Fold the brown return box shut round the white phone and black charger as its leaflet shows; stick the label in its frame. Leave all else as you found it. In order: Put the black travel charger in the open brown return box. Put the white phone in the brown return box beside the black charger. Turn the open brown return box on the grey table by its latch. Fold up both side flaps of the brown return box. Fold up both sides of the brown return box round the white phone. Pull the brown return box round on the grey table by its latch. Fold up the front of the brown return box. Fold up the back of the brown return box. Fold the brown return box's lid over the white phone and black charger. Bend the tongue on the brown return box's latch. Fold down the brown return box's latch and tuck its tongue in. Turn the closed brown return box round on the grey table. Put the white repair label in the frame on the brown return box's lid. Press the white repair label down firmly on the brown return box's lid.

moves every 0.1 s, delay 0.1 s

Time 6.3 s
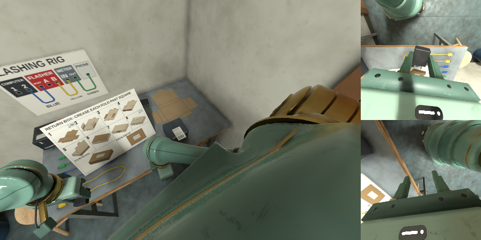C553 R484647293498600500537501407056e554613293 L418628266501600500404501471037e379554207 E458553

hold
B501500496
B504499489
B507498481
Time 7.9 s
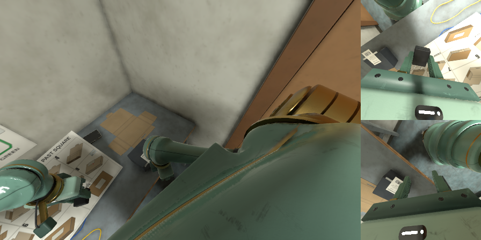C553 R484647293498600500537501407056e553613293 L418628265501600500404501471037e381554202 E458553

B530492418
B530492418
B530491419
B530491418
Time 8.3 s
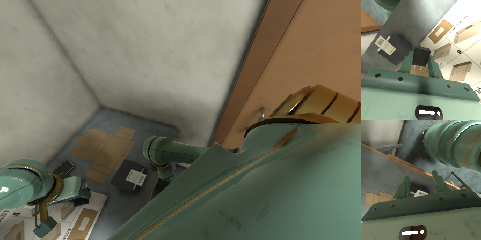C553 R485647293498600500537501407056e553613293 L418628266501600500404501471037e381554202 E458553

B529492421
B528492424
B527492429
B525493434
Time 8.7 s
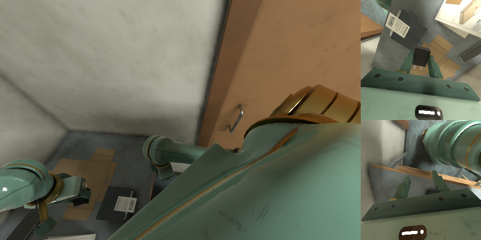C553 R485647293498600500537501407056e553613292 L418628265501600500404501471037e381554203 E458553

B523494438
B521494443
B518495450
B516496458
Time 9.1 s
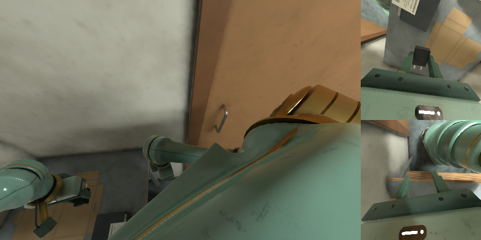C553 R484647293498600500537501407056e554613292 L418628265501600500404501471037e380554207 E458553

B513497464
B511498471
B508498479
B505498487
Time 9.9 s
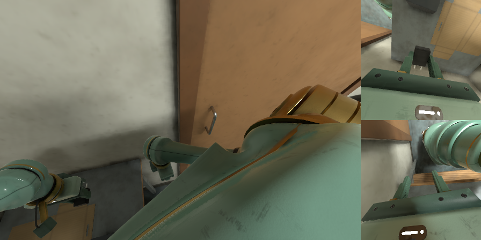C553 R484647293498600500538501407056e554613293 L418628265501600500404501471037e379554208 E458553

hold
hold
hold
hold
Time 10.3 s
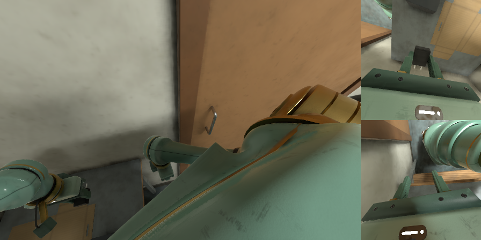C553 R484647293498600500537501407056e554613292 L418628265501600500404501471037e379554207 E458553

R500505500e501502512 L500504500e499504501
R500513500e501506525 L500513500e499512501
R500520500e501509532 L500521500e498519502
R500525500e501510532 L500525500e498522502
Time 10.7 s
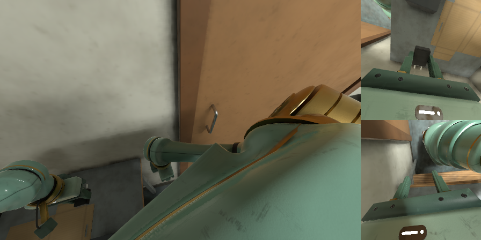C553 R485647292498600500538501407056e554611297 L418628265501600500404501471037e379553207 E458553

R500525500e499510529 L500524500e498523502
R501523500e498510526 L500522500e498522502
R501520500e497510524 L500520500e497520502
R500518500e495509525 L500519500e497520502
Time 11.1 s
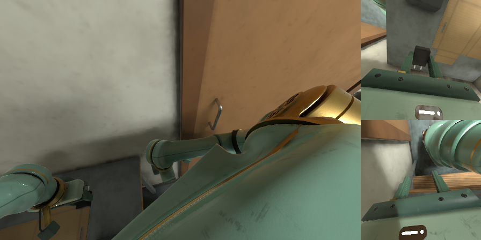C553 R486649291498600500537501407056e555606308 L419630264501600500404501471037e380553207 E458553

R500514500e492507527 L500514500e496517502
R500507500e492500526 L501507499e497510501
Re495496516
L500499500
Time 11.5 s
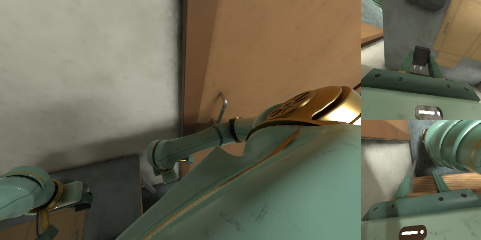C553 R487646290498600500537501407056e554601318 L421627262501600500404501471037e380553206 E458553

hold
hold
hold
E510500
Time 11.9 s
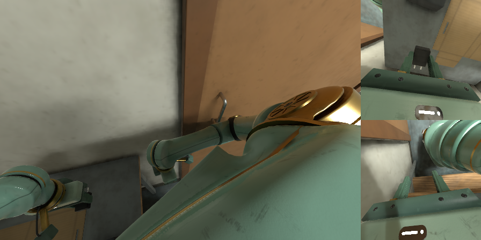C553 R487647290498600500537501407056e553601319 L421628262501600500404501471037e380553206 E458553

E531499
E560497
E589496
E617495
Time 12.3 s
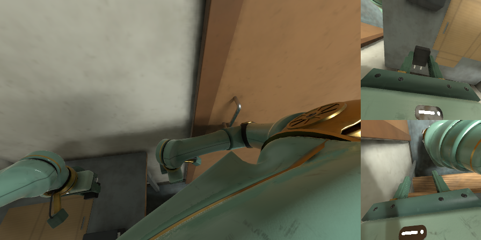C552 R496647291498600500523501403056e566601310 L426628274501600500401501486037e377553225 E467552

E639494
E655493
E661492
E661493
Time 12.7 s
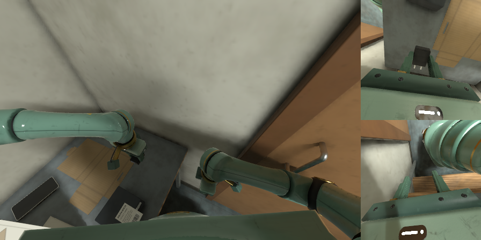C551 R525647285498600501472501404056e595601268 L456628305500600499407501536037e389554286 E497551

E652493
E636494
E613495
E584496
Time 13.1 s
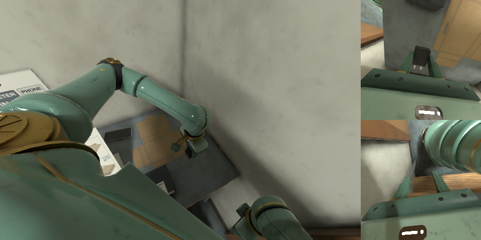C549 R555648254500600502414501448056e594602194 L517629316500600499456501590037e455554347 E539549

E551498
hold
hold
hold
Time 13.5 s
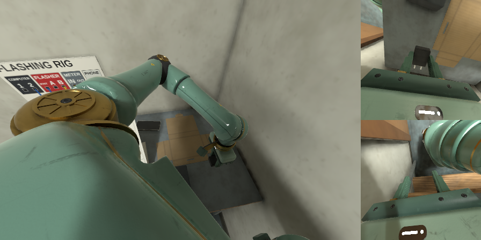C549 R558648241500600502405501469056e583602174 L536629310500600499478501597037e482554355 E553548

hold
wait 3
Re489507497
Re474515495
Re465519495
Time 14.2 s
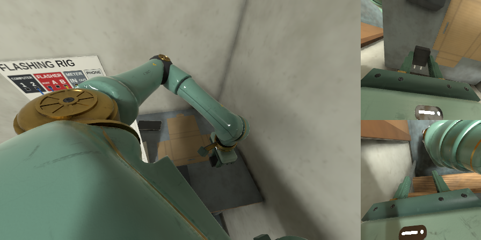C549 R558648241500600502405501470056e581603173 L536629309500600499478501598037e483554355 E553548

Re462519497
R500500500e459518499
Re456516501
Re464511502
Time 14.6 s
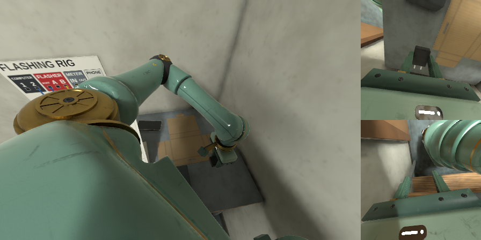C549 R558648241500600502405500470056e565611171 L536629309500600499478501598037e483554355 E553548

hold
hold
hold
L489502516
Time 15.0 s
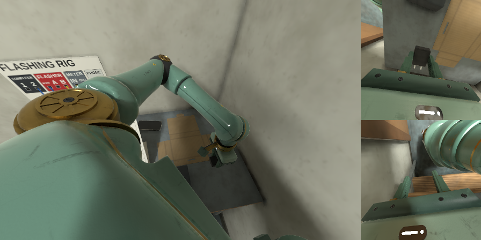C549 R558648241500600502405501470056e556614172 L536629309500600499478501598037e483554355 E553548

L478505532
L472506539500501500500
L473506539
R500500499 L474507539
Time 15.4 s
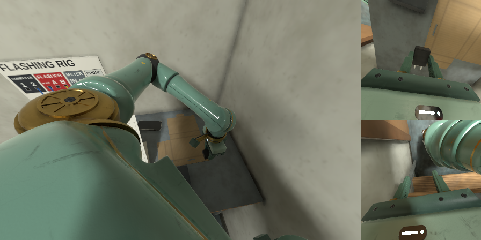C549 R558648241500600502405501470056e556614172 L529631321500600499479501598037e470554357 E553548

L474507539500501500500
L474507540
L474508540
L476511538
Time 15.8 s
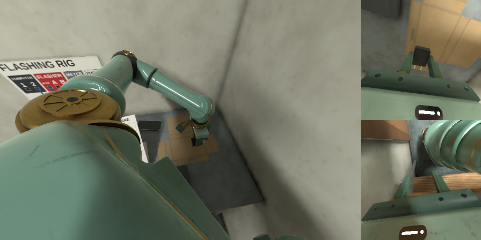C549 R558648241500600502405501470056e556614172 L517634338500600499480501598037e453552357 E553548

L477516534501501501500
L480527526
L486533516
L493522507
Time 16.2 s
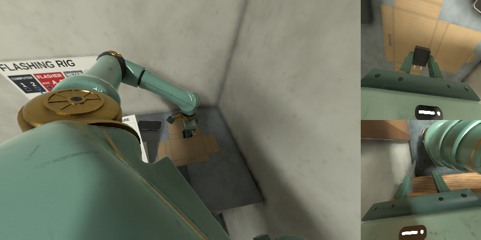C549 R558648241500600502405501470056e556614172 L507642352499600499481501598037e444552355 E553548

L498507501
hold
hold
L500500500
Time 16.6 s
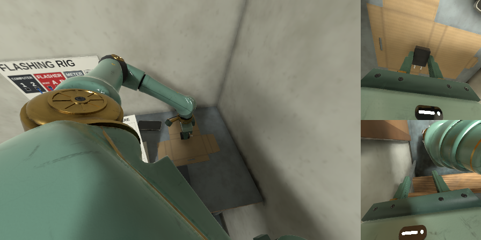C549 R558648241500600502405501470056e556614172 L505648354499600500481500598037e445554354 E553548

hold
L501506497
L504517494
L505521494
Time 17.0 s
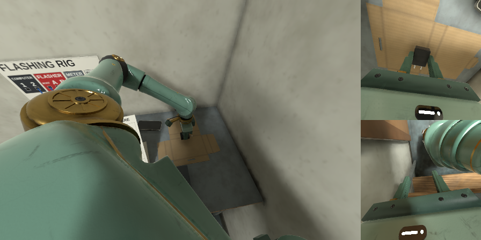C549 R558648241500600502405501470056e556614172 L505649354499600499481500598037e445555354 E553548

L504518496
L502511498500500499514
L500504500
L499501500500500500507
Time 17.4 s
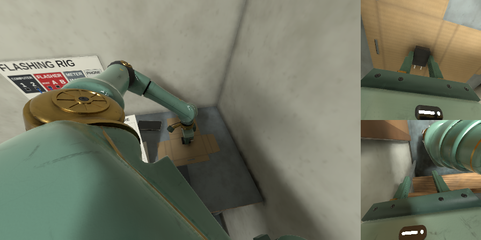C549 R558648241500600502405501470056e556614172 L507657352499600499481501598045e449559354 E553548

hold
L498487500500501500500
L493466501500503500500
L486455506500505500500
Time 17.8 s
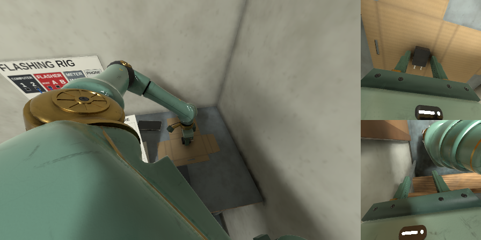C549 R558648241500600502405501470056e556614171 L506655352499600499482501598052e448558354 E553548

L478456513500505500500
L470463519499505500505
L464469522499505500500
L460474525500505501511
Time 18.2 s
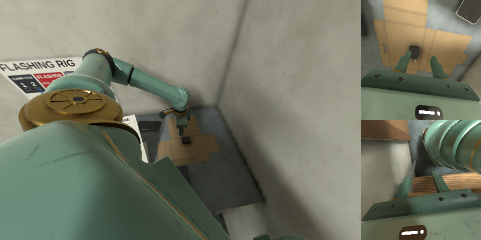C549 R558648241500600502405501470056e556614172 L498637358500600499489501599055e434548352 E553548

L459479526500505501500
L459484527500505500508
L458487528500505500500
L457496526500505501509e480493486
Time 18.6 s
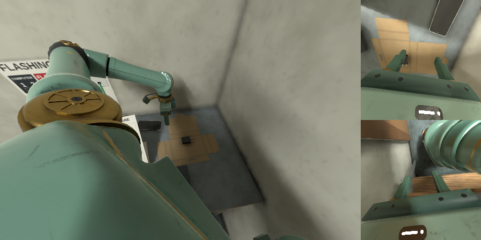C549 R558648241500600502405501470056e556614172 L480628369500600499497501600074e420541345 E553548

Re500502501 L458511524500504501500e488499490
L467528519500503500509
L480541512
L491537505
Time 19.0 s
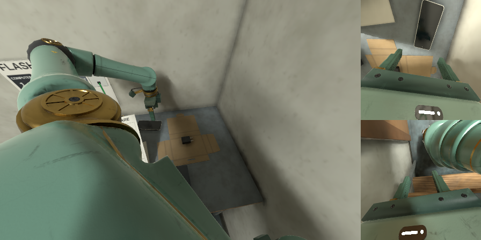C549 R558647241500600502405501470056e556614172 L463632379500600499503502600092e415539341 E553548

L497518501
hold
hold
hold
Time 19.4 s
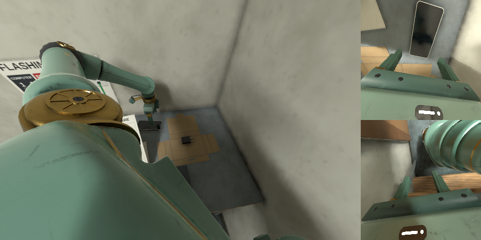C549 R558648241500600502405501470056e556614172 L460641380499600499503501600092e418541343 E553548

hold
hold
L501500499
hold
hold
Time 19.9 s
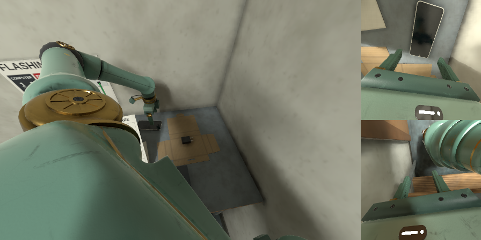C549 R558648241500600502405501470056e556614172 L460641380499600499503501600092e418541343 E553548

hold
L503516500
L506533501
L505536501
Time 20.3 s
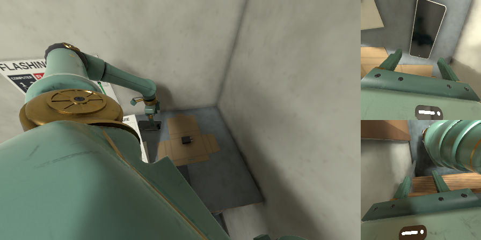C549 R558648241500600502405501470056e556614172 L462646380499600499503501600092e420543345 E553548

L503530501
L501523500
L501516499
L501509499
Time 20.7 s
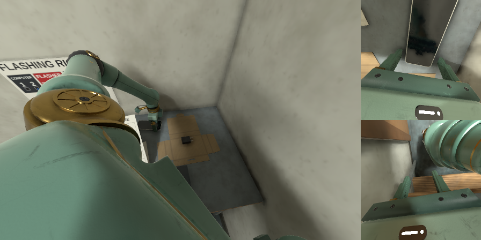C549 R558647241500600502405501470056e556614172 L463659381499600499503501600092e428549349 E553548

hold
hold
L500501500500500500483
hold
